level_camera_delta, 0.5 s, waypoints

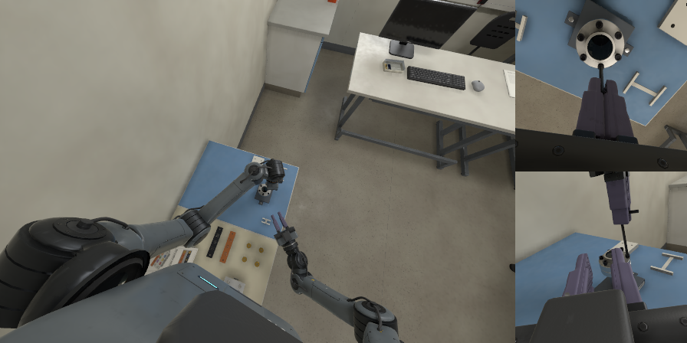R 88 832 68, -41 0 91, 91 0 41, 24. L 65 828 220, 0 100 0, 2 0 100, 4. Base. Camera 1013, 0 94 33, 100 0 0

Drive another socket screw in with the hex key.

R500500500 L501501502500624501496 B500500500
